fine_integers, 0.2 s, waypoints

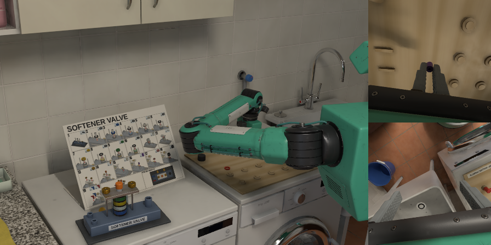R 460 -334 216, 0 0 -100, 0 100 0, 110. L 612 185 76, 1 0 -100, -97 -23 -1, 12. Base. Camera -1029 911 869, 90 -25 -37, -26 -97 2
46050,-33410,21562,0,-31393,-28,11000,61239,18492,7551,-24580,19508,-158,1198,0,0,0

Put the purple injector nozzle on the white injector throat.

46029,-33361,21589,1,-31406,-4,11000,58283,22772,9544,-24619,19524,-72,0,-10,16,-3
